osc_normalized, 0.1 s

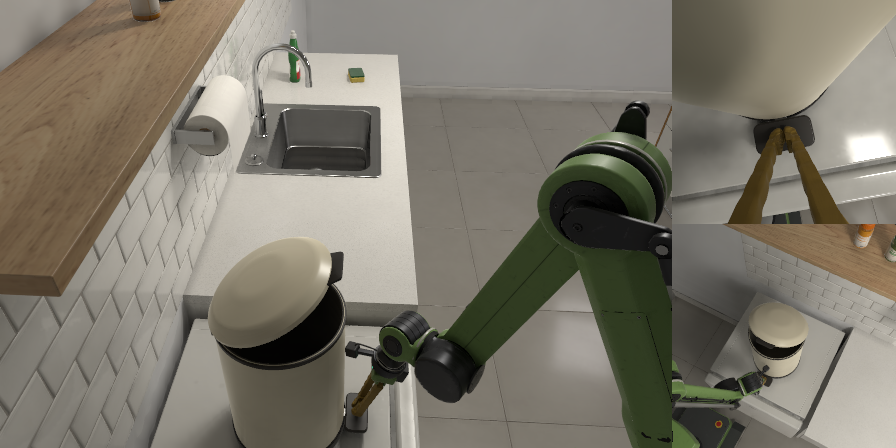R 526 -301 51, 32 0 -95, 0 -100 0, 0. Camera 536 371 1097, 5 -78 -63, -100 -6 0

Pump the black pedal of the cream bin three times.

[0.006, 0.000, -0.023, 0.000, 0.000, 0.000, 1.00]
